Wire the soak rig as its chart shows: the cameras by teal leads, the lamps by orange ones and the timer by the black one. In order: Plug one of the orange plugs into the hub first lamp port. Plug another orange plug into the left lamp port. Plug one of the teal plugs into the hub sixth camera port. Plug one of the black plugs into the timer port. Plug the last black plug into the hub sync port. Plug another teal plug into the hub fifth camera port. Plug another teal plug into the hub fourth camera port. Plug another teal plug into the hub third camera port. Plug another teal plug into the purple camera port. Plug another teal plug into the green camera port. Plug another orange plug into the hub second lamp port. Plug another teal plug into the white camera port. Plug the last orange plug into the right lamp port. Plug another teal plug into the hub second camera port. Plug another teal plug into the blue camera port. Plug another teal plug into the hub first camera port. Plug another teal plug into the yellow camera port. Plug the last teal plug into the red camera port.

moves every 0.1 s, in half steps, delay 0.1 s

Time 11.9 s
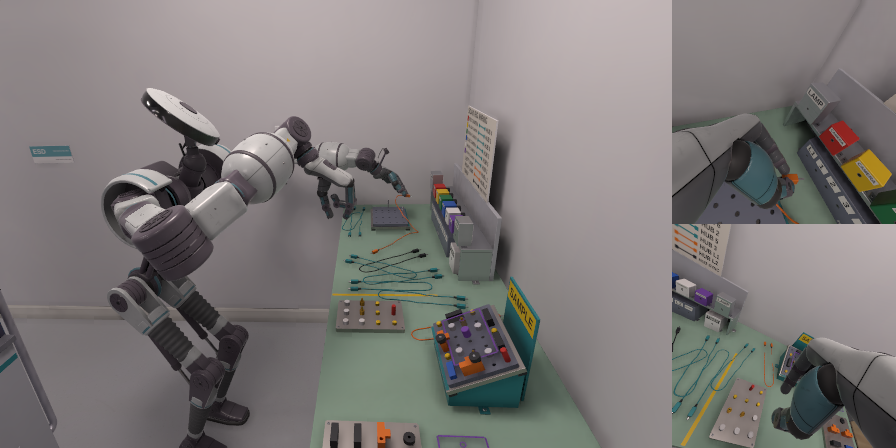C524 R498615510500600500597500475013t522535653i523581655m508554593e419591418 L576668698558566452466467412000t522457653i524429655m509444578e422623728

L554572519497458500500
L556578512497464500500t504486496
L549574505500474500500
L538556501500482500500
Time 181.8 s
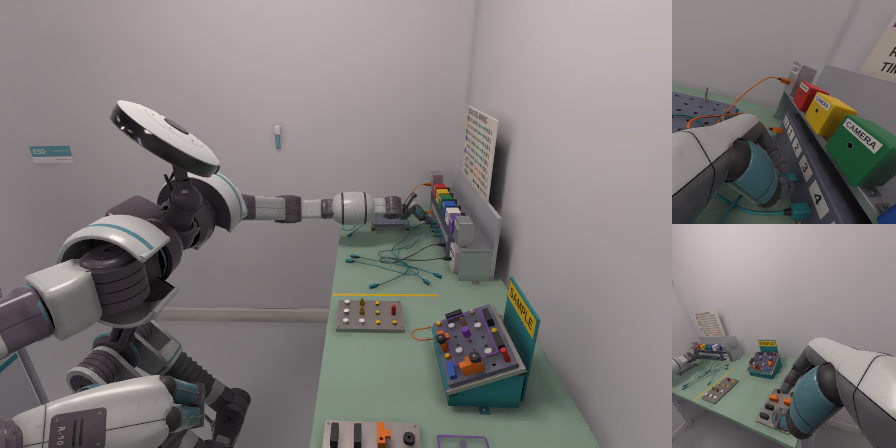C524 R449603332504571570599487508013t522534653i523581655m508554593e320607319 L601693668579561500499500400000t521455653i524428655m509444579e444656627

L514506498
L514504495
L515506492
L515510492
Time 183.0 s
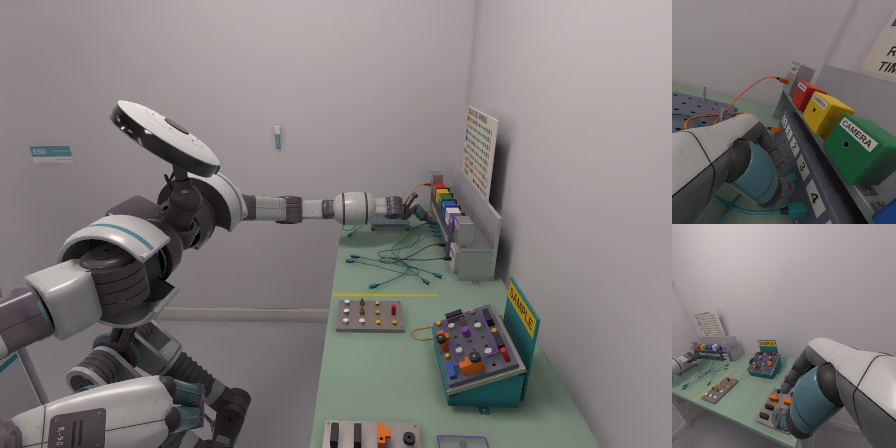C524 R449603332504571570599487508013t522534653i523581655m508554593e320607319 L602692667579561499499500400000t522455653i524428655m509444579e445657627

Li500499500
L502502499t500501500
Lt500503500i500498500
Lt500507500i499494499m500502503
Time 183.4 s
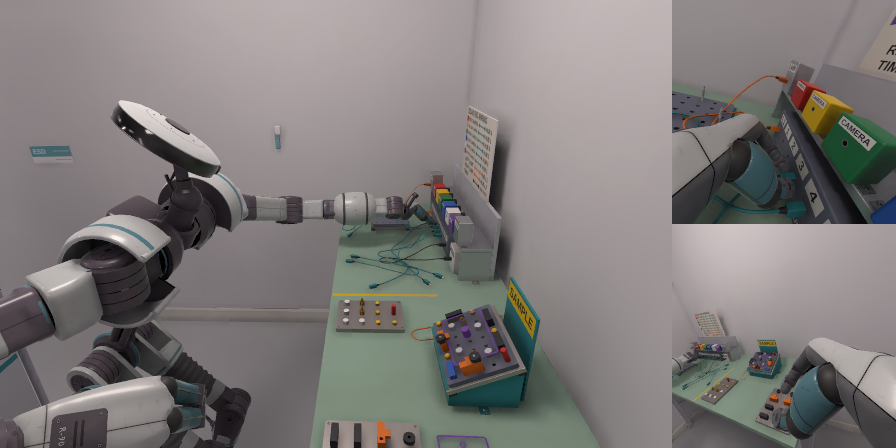C524 R450603332504571570599487508013t522534653i523581655m508554593e320607319 L603693667579561499499500400002t522457653i524425656m509444579e445657627

Lt500506500i499494499m500501504
Lt500503500i499497499m500501510
Lm500501509
L493496501t500503500i500499500m500500504
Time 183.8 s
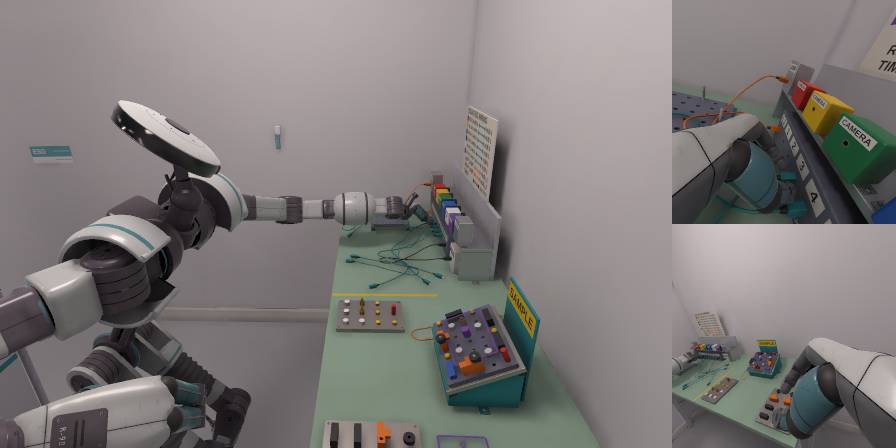C524 R450603332504571570599487508013t522534653i523581655m508554593e320607319 L603693667579561499499500400009t522463653i523420655m509446585e445657627

L483488502m500500503
L467476502m500500503e467468529
L454464503e452452539
L445454492498506501500m500500503e443434547
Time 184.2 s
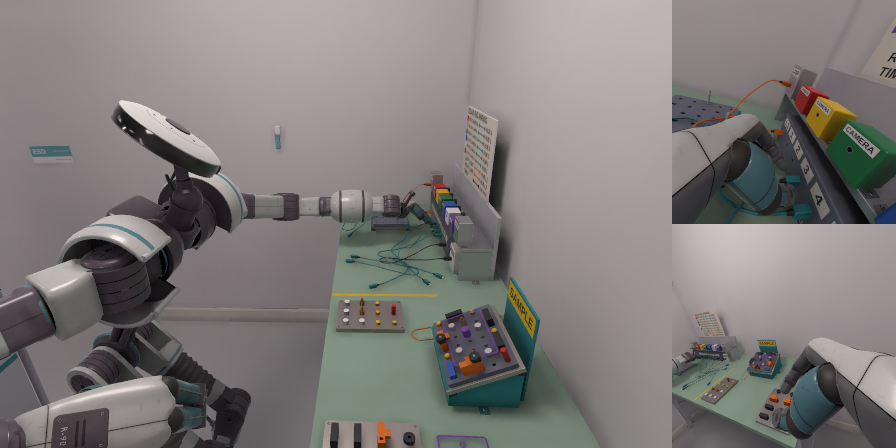C524 R450604332504571570599487508013t522534653i523581655m508554593e320607319 L598690667579561499499500400012t521465653i523419655m509446591e442654630

L444450472494514502500e437416550
L446446451490520506500e439394549
L447444437487524509500
L451442426485528510500
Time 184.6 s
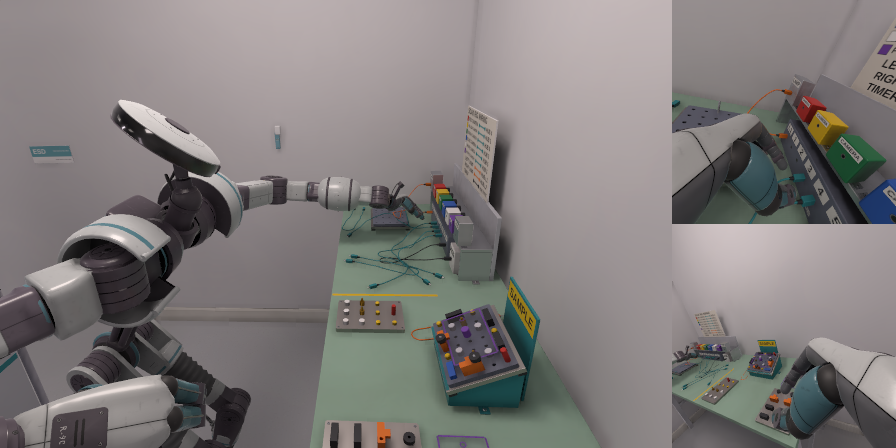C524 R450603332504571570599487508013t522534653i523581655m508554593e320607319 L587680661578562490490496401012t521465653i523419655m509446593e429638639

L454444418486528512500
L459450414485528513500
L466456410485530513500
L473462406486530515500
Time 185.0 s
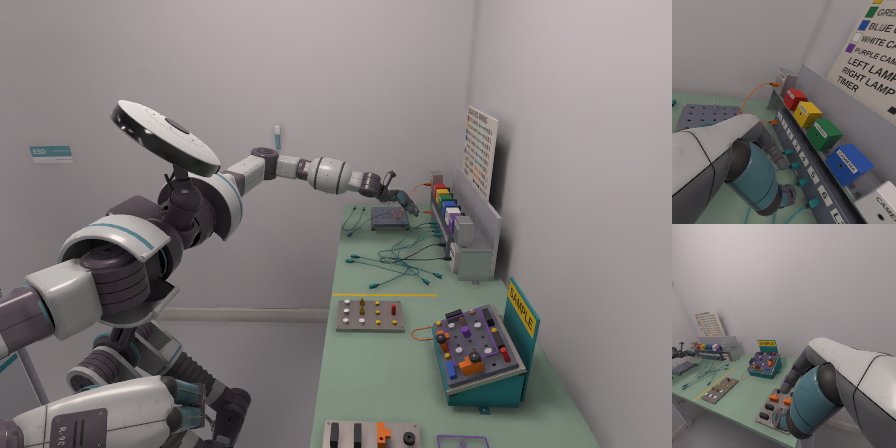C524 R450603332504571570599487508013t522534653i523581655m508554593e320607319 L578669643570565471473486405012t521465653i523419655m509446593e422611644

L479470401488530513500
L485480398489532512500
L488488396492534509500
L491498396497534505500
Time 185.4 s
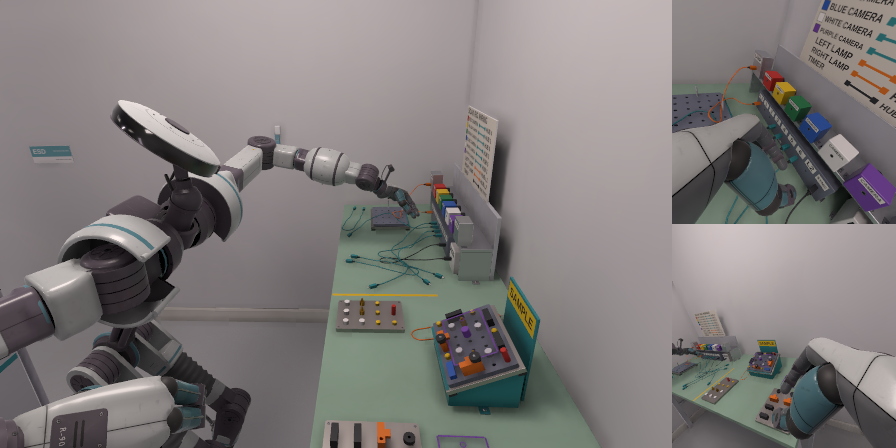C524 R450604332504571570599487508013t522534653i523581655m508554593e320607319 L574664623557568453456476413012t521465653i523419655m509446593e420600644

L491510393498534501500
L491524396500536494500
L491536399502536490500
L490546404504536486500
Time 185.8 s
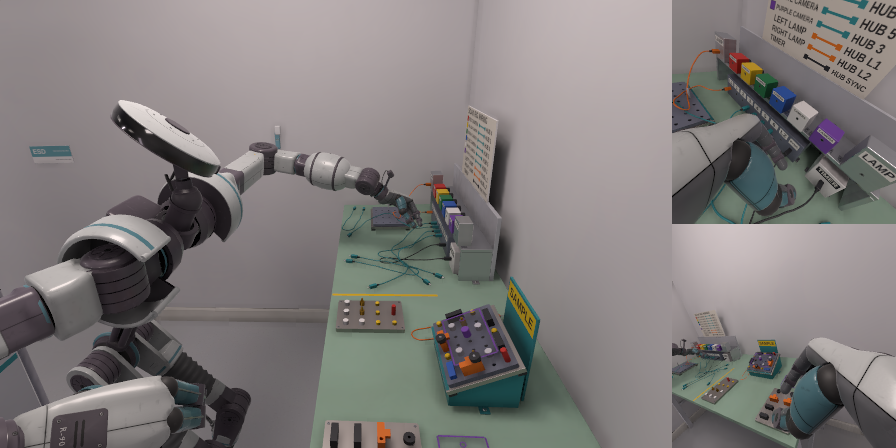C524 R450604332504571570599487508013t522534653i523581655m508554593e320607319 L572666603546568443440476424012t521465653i523419655m509446593e421606644

L490556410504534483500
L490564419504534480500
L489574424501532480500
L490574434501526483500
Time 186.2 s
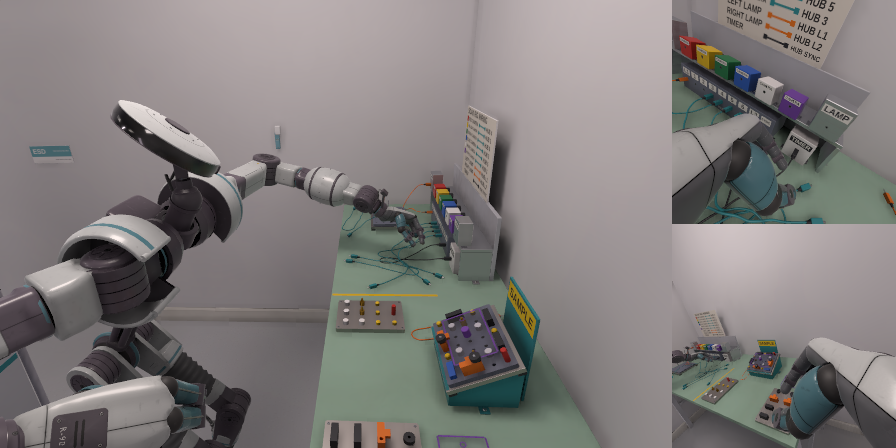C524 R450603332504571570599487508013t522534653i523581655m508554593e320607319 L570678583537566434419488442012t521465653i523419655m509446593e422617644

L492566448499520487500
L495550464499514490500
L496536477499508493500
L497522487500504497500
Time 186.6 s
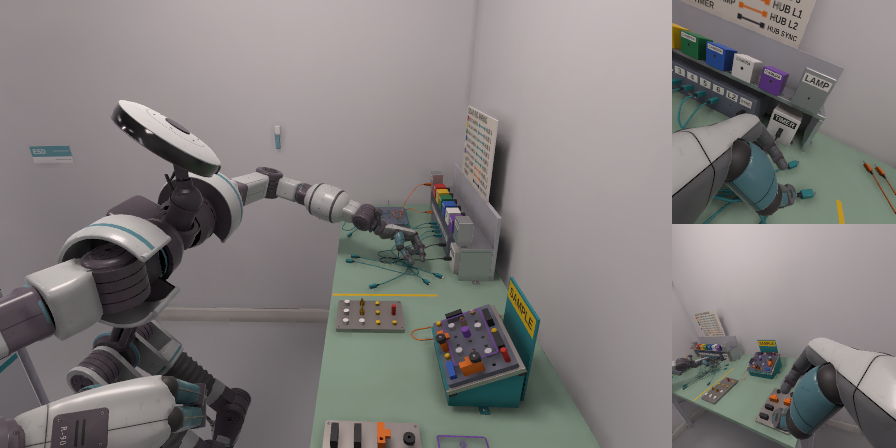C524 R450603332504571570599487508013t522534653i523581655m508554593e320607319 L568691573533563430412495454012t521465653i523419655m509446593e423631642

L499508496
hold
hold
L510506478
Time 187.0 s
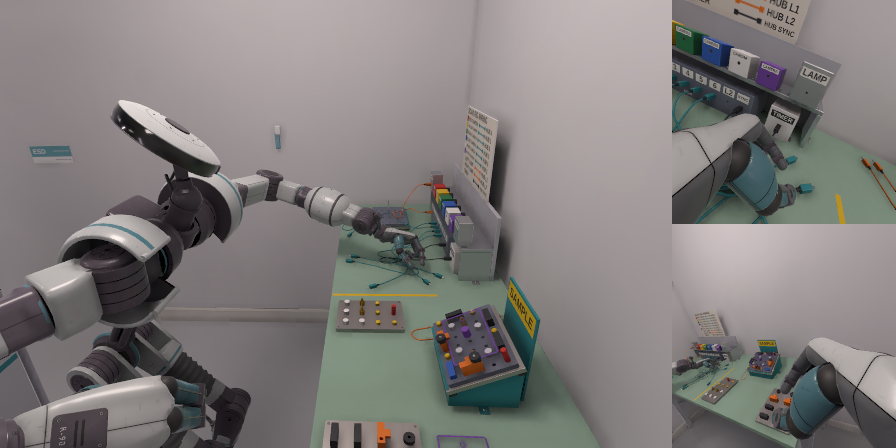C524 R450603332504571570599487508013t522534653i523581655m508554593e320607319 L568692572533563430411496455012t521465653i523419655m509446593e423634642

L518514454499498498500
L524524442497496500500e520590472
L522526449
L515526466500498500500
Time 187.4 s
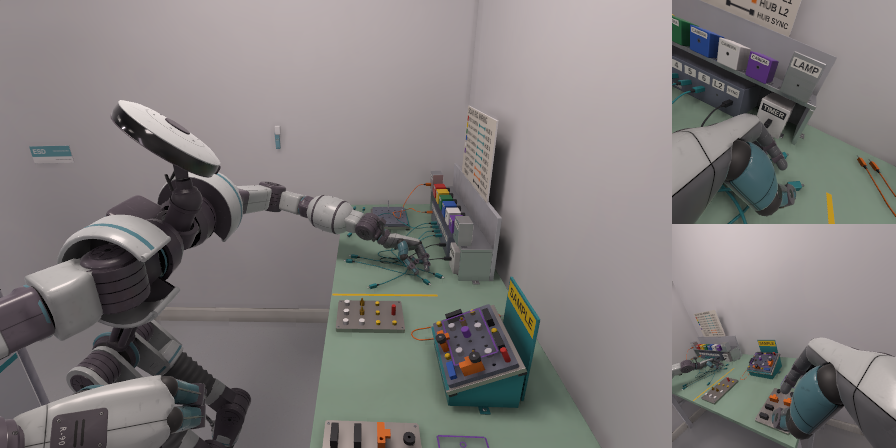C524 R450604332504571570599487508013t522534653i523581655m508554593e320607319 L572695563534562429412495453012t521465653i523419655m509446593e426645638

L507528483
L502528496
L500526500
L499516498
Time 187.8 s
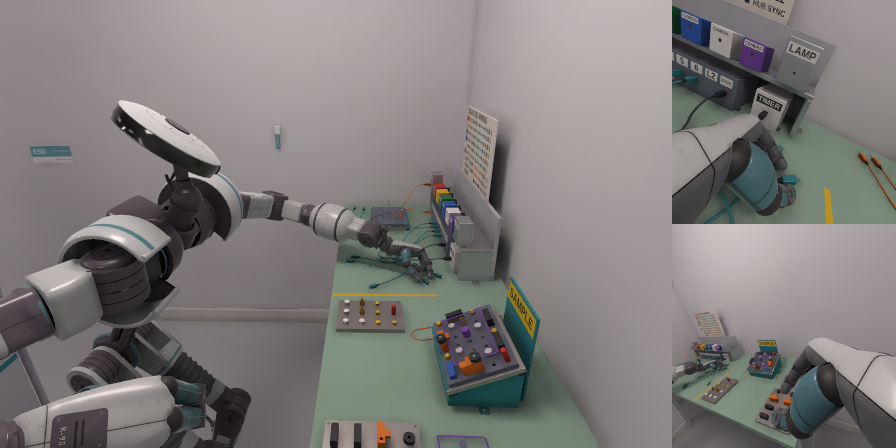C524 R450603332504571570599487508013t522534653i523581655m508554593e320607319 L573701560534562430412496453012t521465653i523419655m509446593e428654635

hold
hold
Lt499499500
L500504500t499496500i500503500
hold
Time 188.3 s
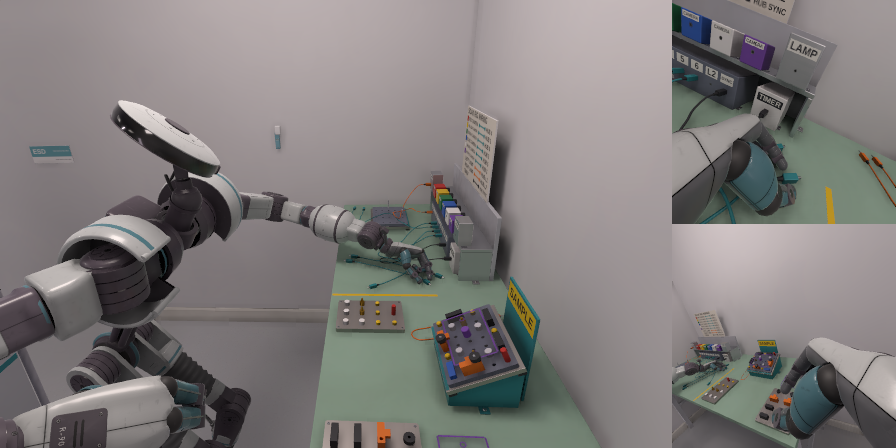C524 R450603332504571570599487508013t522534653i523581655m508554593e320607319 L573702560535562430412496453012t522465653i524419655m509446593e427655634

Lt499496500i500504500
Lt499496500i500504500
Lt499496500i500504500
Lt499496500i500504500
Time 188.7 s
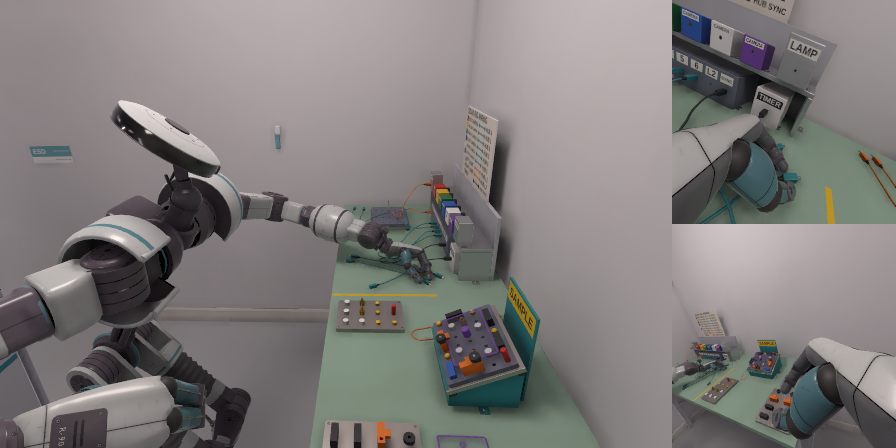C524 R450603332504571570599487508013t522534653i523581655m508554593e320607319 L573702560535562430412496453006t523461653i524423655m509446593e428655634

Lt499495500i501504500
Li500504500
Lt498495500i500504500
Lt498497499i500503499
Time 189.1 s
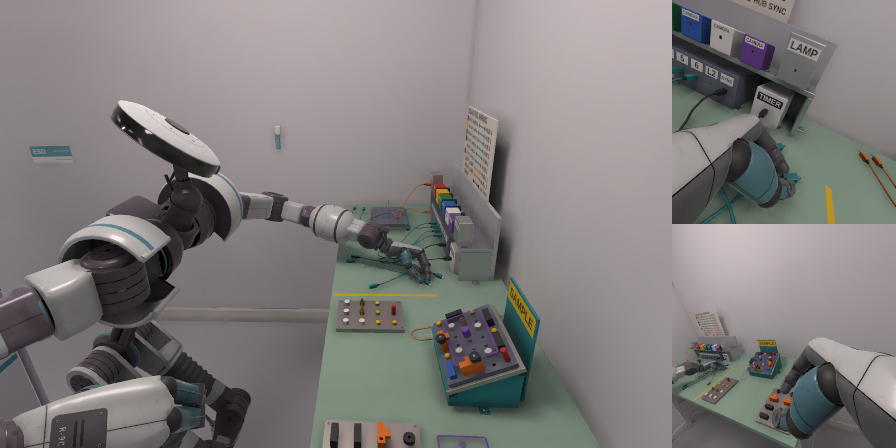C524 R449603332504571570599487508013t522534653i523581655m508554593e320607319 L573702560535562430412496453001t523458654i524427655m509446593e428655634

Lt499491497i501507497m500500497
Lt500486495i502512495m500501496
Li502513496
Lt499486495i502513496m500500496
